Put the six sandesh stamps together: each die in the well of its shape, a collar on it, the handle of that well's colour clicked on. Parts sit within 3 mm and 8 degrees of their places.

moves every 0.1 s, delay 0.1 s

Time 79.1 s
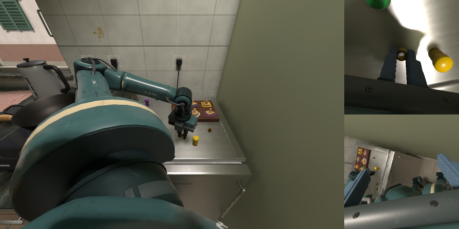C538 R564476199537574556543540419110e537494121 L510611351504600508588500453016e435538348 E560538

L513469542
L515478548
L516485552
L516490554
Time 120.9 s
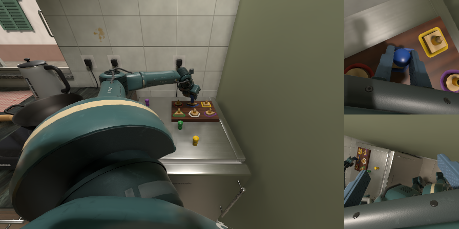C538 R564476199537574556543540419110e538494122 L531601419536580547579500439025e448549354 E560538

L500502499
L500501499
hold
hold
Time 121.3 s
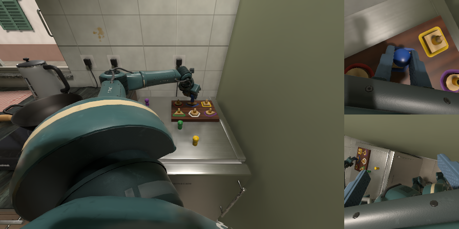C538 R564476199537574556543540419110e537494121 L531600419535581546579501439025e448549354 E560538

L500501500499500500521
hold
hold
hold
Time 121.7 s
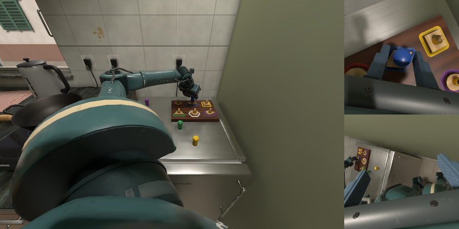C538 R564476199537574556543540419110e537494121 L531601419535582546579500439043e448549354 E560538

L501499500
hold
hold
L500499500
L500492498500501500500
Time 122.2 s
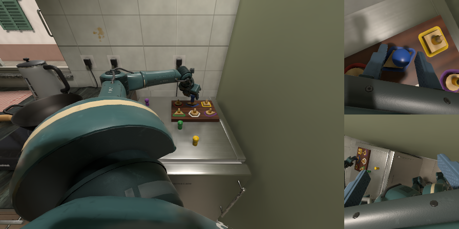C538 R564476199537574556543540419110e537494121 L531601419535582546579500439046e449549354 E560538

L499481495499503501500
L498472484498508502500
L496469467497515503500
L495475453497521503500
